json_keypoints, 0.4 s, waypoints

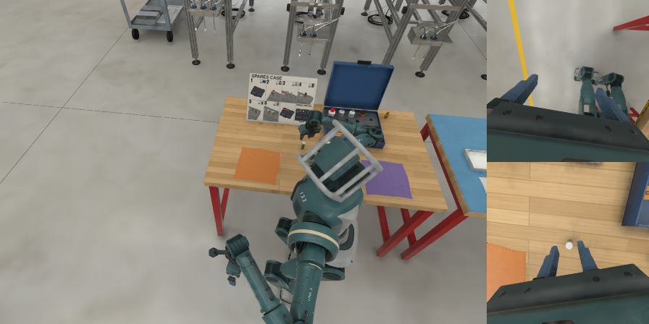R 174 -507 100, 13 -22 -97, -87 -50 0, 36. L 289 352 216, 0 0 -100, 0 -100 0, 110. Base. Camera 166 657 1272, 20 -59 -79, -95 -32 0
{"right": {"points": [158.7, -480.5, 216.0, 198.3, -493.4, 100.0, 149.7, -521.2, 100.0]}, "left": {"points": [289.1, 351.8, 336.3, 289.1, 286.8, 216.3, 289.0, 416.8, 216.3]}, "base": [0.0, 0.0, 0.000]}

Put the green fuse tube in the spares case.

{"right": {"points": [158.4, -480.6, 158.5, 198.5, -493.1, 42.7, 150.0, -521.0, 42.5]}, "left": {"points": [288.9, 351.9, 336.3, 289.0, 286.8, 216.3, 288.9, 416.8, 216.3]}, "base": [0.0, 0.1, 0.000]}
